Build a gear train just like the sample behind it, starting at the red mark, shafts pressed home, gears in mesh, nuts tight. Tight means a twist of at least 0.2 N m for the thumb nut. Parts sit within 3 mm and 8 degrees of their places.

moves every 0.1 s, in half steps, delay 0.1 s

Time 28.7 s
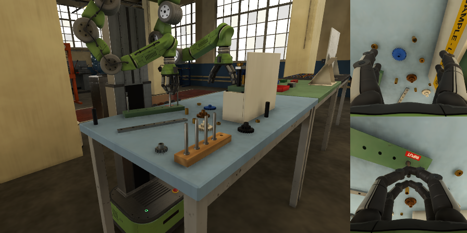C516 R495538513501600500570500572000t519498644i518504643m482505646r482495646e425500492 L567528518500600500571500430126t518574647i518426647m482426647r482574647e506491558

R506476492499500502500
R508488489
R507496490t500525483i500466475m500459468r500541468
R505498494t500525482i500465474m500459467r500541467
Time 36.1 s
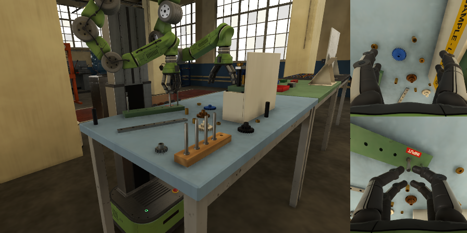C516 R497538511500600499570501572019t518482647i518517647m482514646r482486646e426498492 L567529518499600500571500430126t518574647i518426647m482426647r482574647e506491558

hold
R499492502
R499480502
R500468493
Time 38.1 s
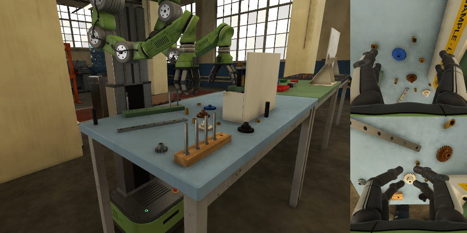C516 R515530441499600501570500572020t518481646i518518647m482518646r482482646e452488479 L567529518500600500571500430126t518574647i518426647m482426647r482574647e506491558

R524498403
R523498405
R524498406
R524496406
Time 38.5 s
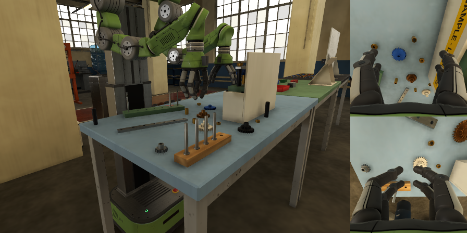C516 R521530417499600501570500572020t518481646i518518647m482518646r482482646e462484466 L567529518500600500571500430126t518574647i518426647m482426647r482574647e506491558

R524496406
R527498406
R527498409
R531502421
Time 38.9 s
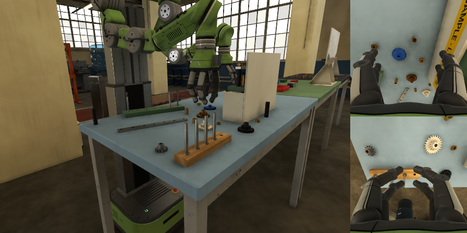C516 R526530399499600501570500572020t518481646i518518647m482518646r482482646e471477452 L567529518500600500571500430126t518574647i518426647m482426647r482574647e506491558

R537512440
R535516459
R528512476
R518508489
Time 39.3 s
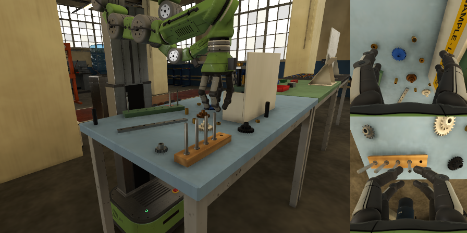C516 R533533389499600501570500572020t518481646i518518647m482518646r482482646e478470443 L567529518500600500571500430126t518574647i518426647m482426647r482574647e506491558

hold
R502498501
hold
R499498502
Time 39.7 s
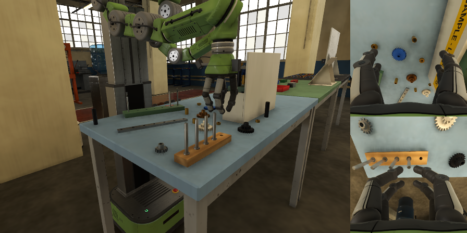C516 R534533388500600500570500572020t518481646i518518647m482518646r482482646e479469443 L567528518500600500571500430126t518574647i518426647m482426647r482574647e506491558

hold
hold
R498506503e501514498
R498514503
R498520503
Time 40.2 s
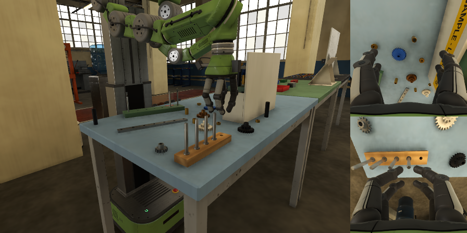C516 R534535389500600500570500572020t518481646i518518647m482518646r482482646e479472443 L567529518499600500572500430126t518574647i518426647m482426647r482574647e506492558

R499518502
R498520503
R498516503
R499508502
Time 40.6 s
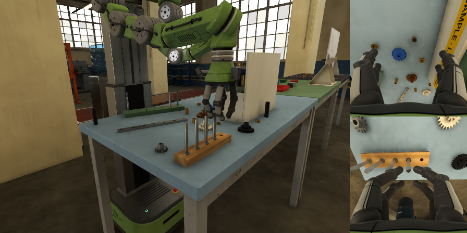C516 R534539389500600500570500572020t518481646i518518647m482518646r482482646e479472443 L567529518499600500572500430126t518574647i518426647m482426647r482574647e506492558

hold
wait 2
Rt500504500i500495500m500496500r500504500
hold
Ri500495500m500496500r500504500
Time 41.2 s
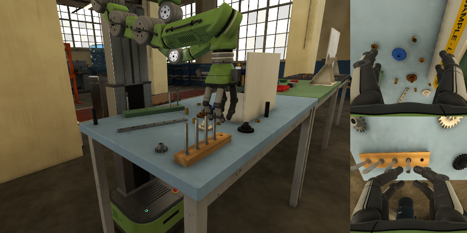C516 R534540388500600500570500572015t518484646i518515647m482515646r482485646e479472443 L567529518500600500571500430126t518574647i518426647m482426647r482574647e506492558

Rt500504501i500495500m500495500r500505500
Ri500495500r500505500
Rt500504500i500495500m500495500
Ri500499500m500495500r500505500
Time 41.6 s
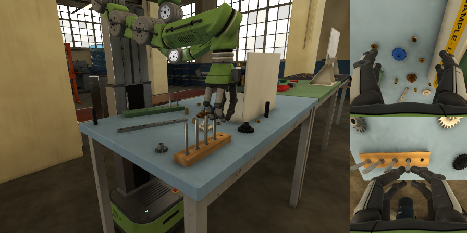C516 R534540388500600500570500572008t518487647i518511647m482511646r482489647e479472443 L567529518499600500571500430126t518574647i518426647m482426647r482574647e506492558

Rt500501499m500495500r500505500
R496500502m500495500r500505500
Rt500503499i500494498m500497499r500503499
Rt500508497i500487495m500490495r500509495
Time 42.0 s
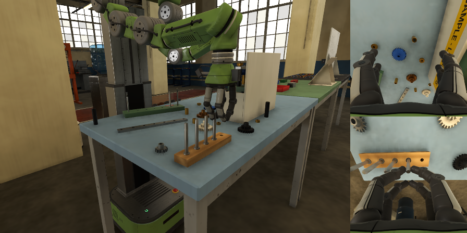C516 R534540389500600500570500572008t518488647i518512647m482507647r482493647e479473443 L567529518499600500571500430126t518574647i518426647m482426647r482574647e506492558

Rt500513495i500480491m500484491r500516491
Rt500514494i500479490m500482490r500518490
Rt500514494
hold
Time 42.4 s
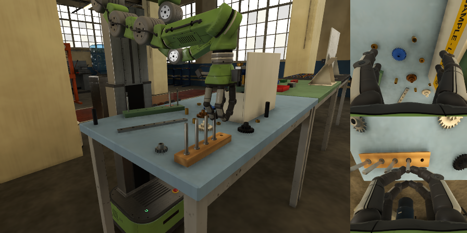C516 R534540388500600500570500572004t518489646i518510647m482505645r482495645e479473443 L567529518499600500571500430126t518574647i518426647m482426647r482574647e506492558

R498494503
R498486503t500510496i500485494m500489495r500511495
R499480502t500506497i500490496m500494497r500506497
R499478502
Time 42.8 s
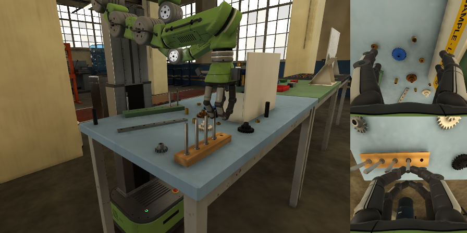C516 R534537389500600500570500572005t518489647i518510647m482506646r482494646e479472443 L567529518499600500571500430126t518574647i518426647m482426647r482574647e506492558

R499476502
R499476502t500508497i500488495m500491496r500509496
R498470503t500510496i500486493m500489495r500511495
R494460508t500511496i500484493m500487494r500513494
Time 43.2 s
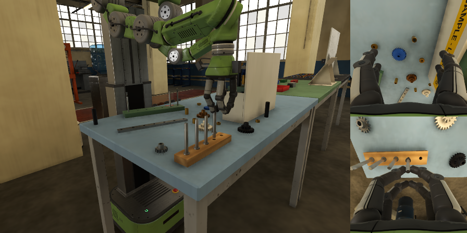C516 R534532389500600500570500572005t518489646i518510647m482506646r482494645e479471443 L567529518499600500571500430126t518574647i518426647m482426647r482574647e506492558

R488462526t500512495i500482491m500485493r500515493
R477478555t500514494i500480490m500484492r500516492
R466492580i500479490m500483491r500517491
R464498590
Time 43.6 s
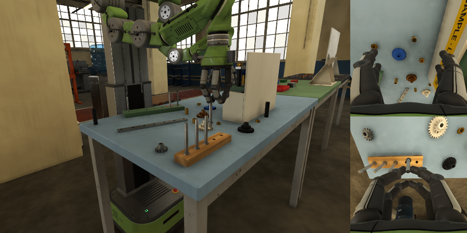C516 R530528399500600499570500572004t518489646i518510647m482505645r482494645e474477451 L567529518499600500571501430126t518574647i518426647m482426647r482574647e506492558

R461500593
R461502593
R461504593
R461504593
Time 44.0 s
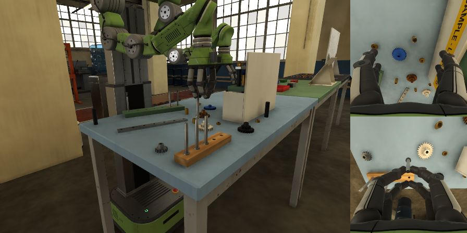C516 R521528421501600499570500572004t518489646i518509647m482505645r482495645e463486465 L567529518499600500572501430126t518574647i518426647m482426647r482574647e506492558

R461504593
R463502594
R463502594
R463502594502500501500
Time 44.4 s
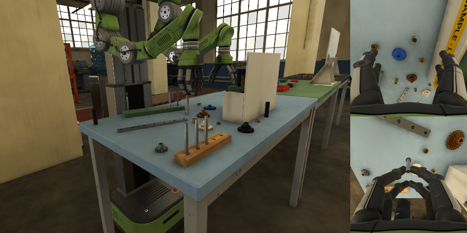C516 R515528438501600499570500572004t518489646i518509647m482505645r482495645e452490478 L567529518499600500571501430126t518574647i518426647m482426647r482574647e506492558

R460504595
R461504593
R461502593
R461502593
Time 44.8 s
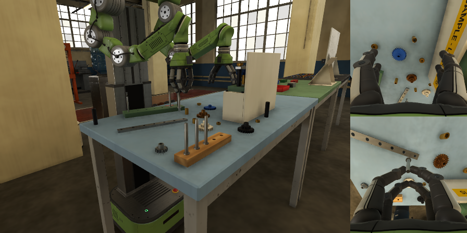C516 R507528458501600499570500572004t518489646i518509647m482505645r482495645e440493488 L567529518499600500571501430126t518574647i518426647m482426647r482574647e506492558

R460502595
R460502595
R461506593
R460510592
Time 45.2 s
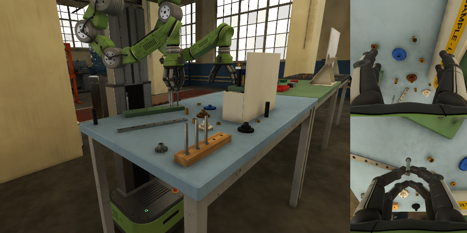C516 R499529478501600499570500572004t518489646i518509647m482505645r482495645e428494493 L567529518499600500571500430126t518574647i518426647m482426647r482574647e506492558

R457514592
R457514590
R462514582
R468514571
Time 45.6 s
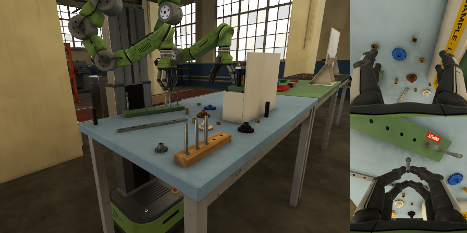C516 R490531497501600499570500572004t518489646i518509647m482505645r482495645e419497492 L567529518499600500571500430126t518574647i518426647m482426647r482574647e506492558

R474510555
R480508540
R488506526
hold
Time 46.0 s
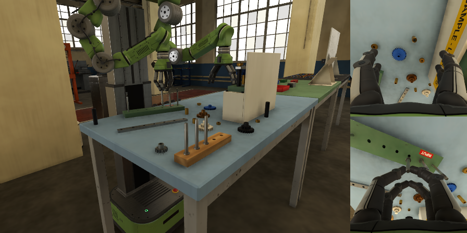C516 R487533506500600499570500572004t518489646i518509647m482505645r482495645e417499490 L567529518499600500571500430126t518574647i518426647m482426647r482574647e506492558

R498500503e485468497
hold
Re485468497
Re485468497
Re485468497
hold
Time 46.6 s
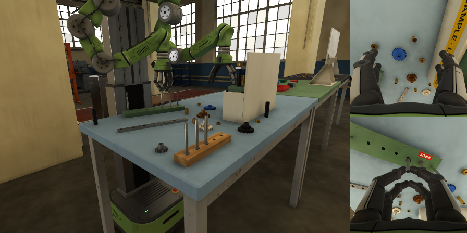C516 R486533506500600500570500572004t518489646i518509647m482505645r482495645e417499490 L567529518500600500571500430126t518574647i518426647m482426647r482574647e506492558

hold
R497502500502500501500
R496506502
R497508500502500501500e497496500
R499506502
R499506502
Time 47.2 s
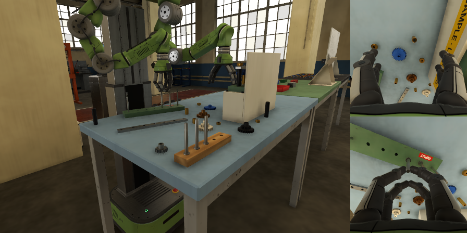C516 R486535506499600501570500572004t518489646i518509647m482505645r482495645e416499490 L567528518500600500571500430126t518574647i518426647m482426647r482574647e506491558

R497506500
R498504499
R500504500
hold
